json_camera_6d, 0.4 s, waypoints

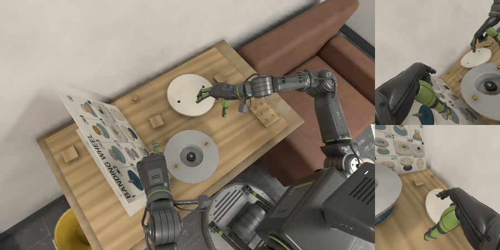R 95 -72 888, -27 49 83, -85 -52 4, 96, tips 15 -12 123, 24 104 125, 6 106 126, -10 40 66, -21 39 60. L -90 111 675, -17 -2 98, 20 98 6, 71, tips 15 12 123, 15 -104 124, 6 -43 74, -10 -40 67, -21 -39 60. Base. Camera 904, 8 -40 -91
{"right": {"position": [0.095, -0.072, 0.888], "rotation": [-0.449, 0.697, -0.559, -0.853, -0.520, 0.036], "gripper": 0.096, "thumb": [0.015, -0.012, 0.123], "index": [0.024, 0.104, 0.125], "middle": [0.006, 0.106, 0.126], "ring": [-0.010, 0.040, 0.066], "little": [-0.021, 0.039, 0.060]}, "left": {"position": [-0.090, 0.111, 0.675], "rotation": [0.964, -0.208, 0.165, 0.201, 0.978, 0.055], "gripper": 0.071, "thumb": [0.015, 0.012, 0.123], "index": [0.015, -0.104, 0.124], "middle": [0.006, -0.043, 0.074], "ring": [-0.010, -0.040, 0.067], "little": [-0.021, -0.039, 0.060]}, "base": [0.000, 0.000, 0.000]}

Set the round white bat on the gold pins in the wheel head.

{"right": {"position": [0.109, -0.182, 0.986], "rotation": [-0.690, 0.381, -0.615, -0.623, -0.746, 0.236], "gripper": 0.096, "thumb": [0.015, -0.012, 0.123], "index": [0.024, 0.105, 0.124], "middle": [0.006, 0.107, 0.125], "ring": [-0.010, 0.040, 0.066], "little": [-0.021, 0.039, 0.059]}, "left": {"position": [-0.090, 0.111, 0.675], "rotation": [0.964, -0.207, 0.166, 0.201, 0.978, 0.055], "gripper": 0.071, "thumb": [0.016, 0.012, 0.123], "index": [0.015, -0.106, 0.124], "middle": [0.006, -0.043, 0.074], "ring": [-0.010, -0.040, 0.067], "little": [-0.021, -0.039, 0.060]}, "base": [0.000, 0.000, 0.000]}
